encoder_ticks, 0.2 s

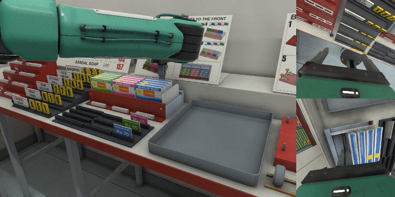R joints 77 44 -76 71 -96 96 -52, 686 -373 942, -12 3 -99, -97 22 12, 3. L joints 76 46 -57 107 87 -115 58, 557 249 1102, 0 0 -100, 0 -100 0, 110. Torso joints 656. Base. Camera -194 -627 1226, 87 32 -38, 33 -94 -5
2919,2554,1180,2851,955,3140,1458,3,2918,2566,1399,3264,3038,743,2707,110,656,0,0,2048

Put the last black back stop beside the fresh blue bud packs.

2911,2560,1179,2864,947,3124,1464,0,2918,2566,1399,3264,3038,743,2707,110,656,0,0,2048
